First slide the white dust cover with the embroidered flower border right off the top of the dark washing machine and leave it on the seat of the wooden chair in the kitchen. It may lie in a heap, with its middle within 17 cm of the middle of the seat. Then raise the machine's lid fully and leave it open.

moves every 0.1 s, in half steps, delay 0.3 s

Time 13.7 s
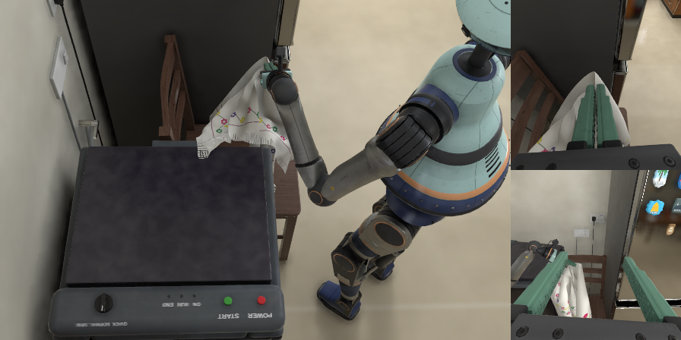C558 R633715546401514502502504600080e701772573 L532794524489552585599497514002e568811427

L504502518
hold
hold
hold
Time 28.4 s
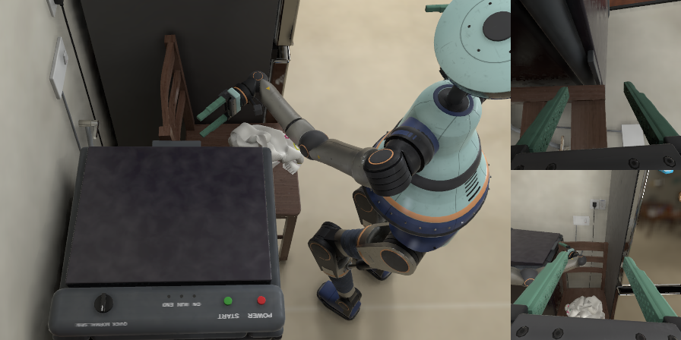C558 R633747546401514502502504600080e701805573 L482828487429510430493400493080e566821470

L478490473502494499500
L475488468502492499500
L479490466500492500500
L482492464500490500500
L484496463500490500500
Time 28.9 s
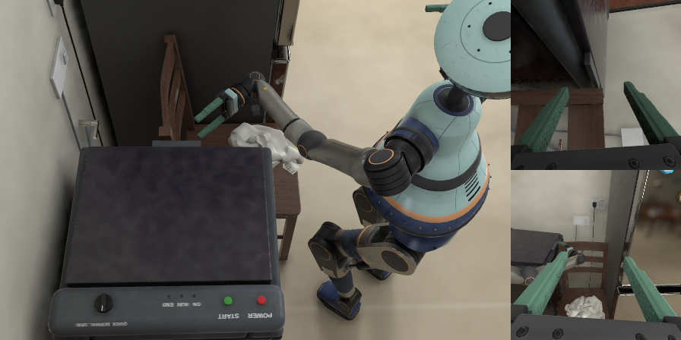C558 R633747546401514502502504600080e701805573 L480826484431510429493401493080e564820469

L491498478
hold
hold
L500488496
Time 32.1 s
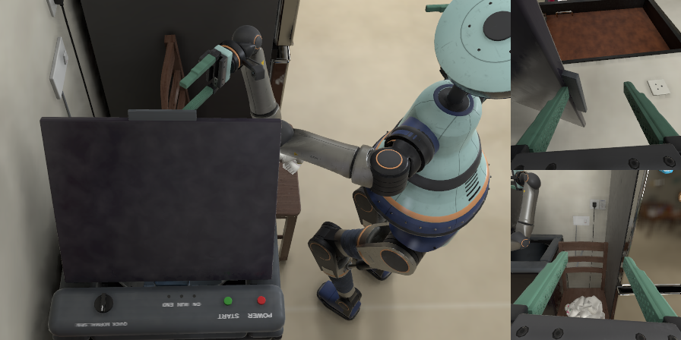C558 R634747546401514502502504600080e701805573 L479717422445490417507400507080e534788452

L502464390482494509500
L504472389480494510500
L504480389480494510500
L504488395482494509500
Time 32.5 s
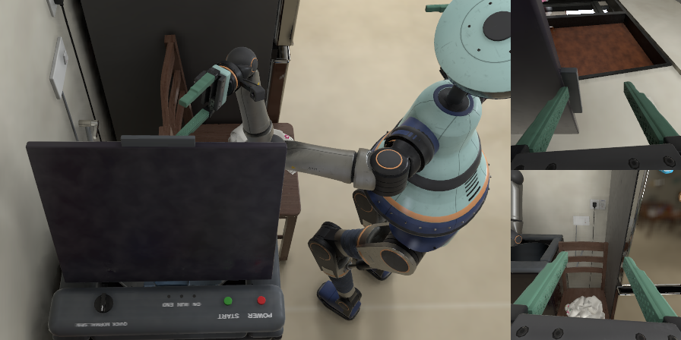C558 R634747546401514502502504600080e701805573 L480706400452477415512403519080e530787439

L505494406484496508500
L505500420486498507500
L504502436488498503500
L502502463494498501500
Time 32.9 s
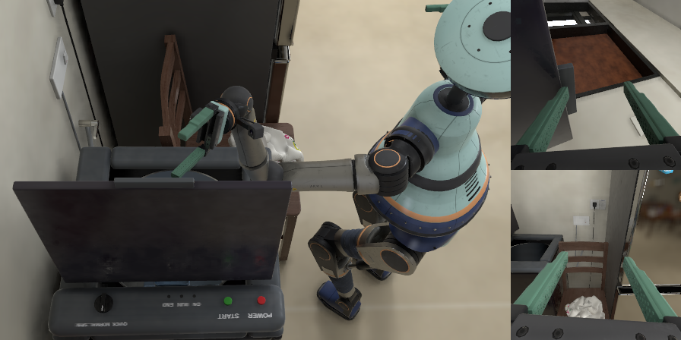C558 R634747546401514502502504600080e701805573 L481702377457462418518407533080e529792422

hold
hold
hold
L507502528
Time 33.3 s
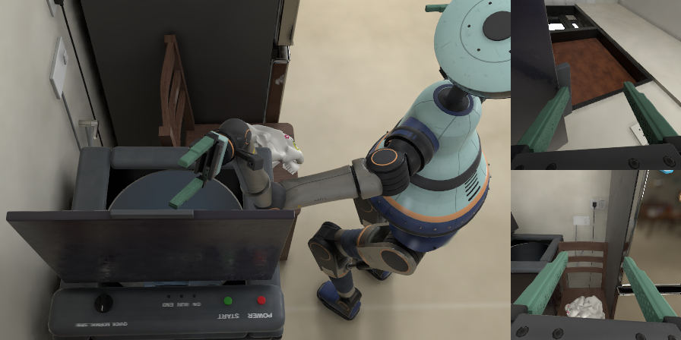C558 R633747547401514502502505600080e701805573 L482701365459453422521412542079e531796411

L513502567
L515514595
L518530596
L516544588
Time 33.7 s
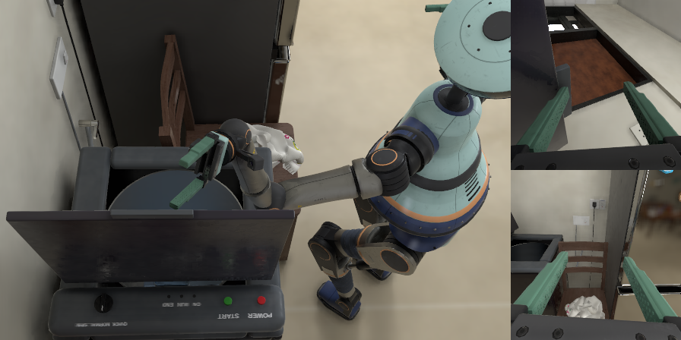C558 R633747546401514502502504600080e701805573 L483701366460454421521411541080e530796412

L516546579
L511528550
hold
hold
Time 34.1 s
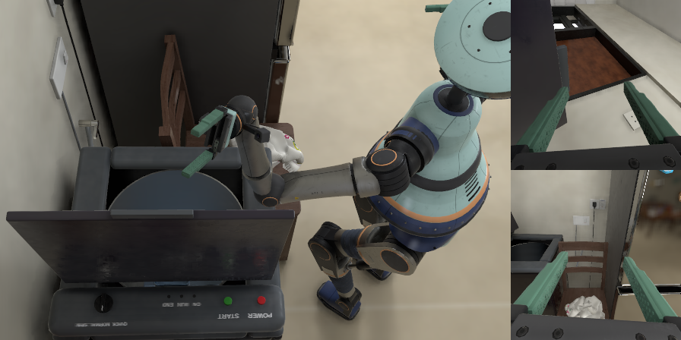C558 R633747546401514502502504600080e701805573 L486707386459454421520411541080e531802421

hold
hold
L500500500
hold
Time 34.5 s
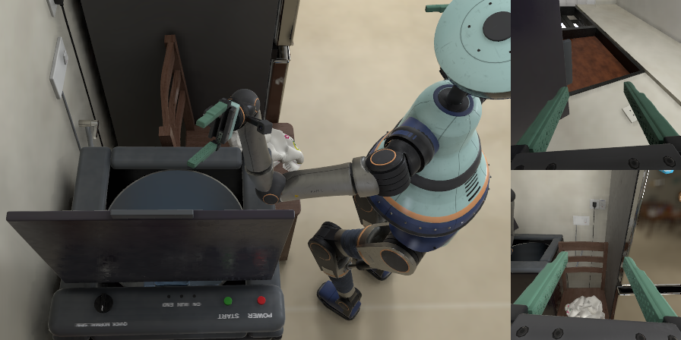C558 R633747546401514502502504600080e701805573 L487711392460454421520411541080e533805424

hold
hold
hold
hold
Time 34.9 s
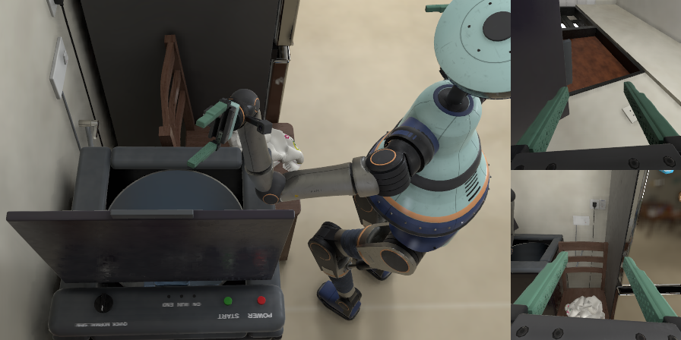C558 R633747546401514502502504600080e701805573 L487711392460454421520411541080e533805424

hold
hold
hold
hold
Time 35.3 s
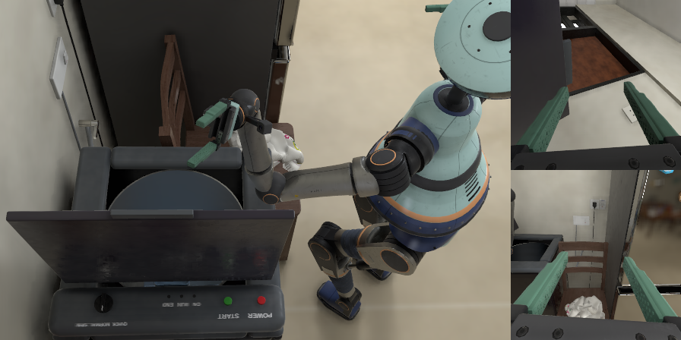C558 R633747546401514502502504600080e701805573 L487711392460454421520411541080e533805424

done
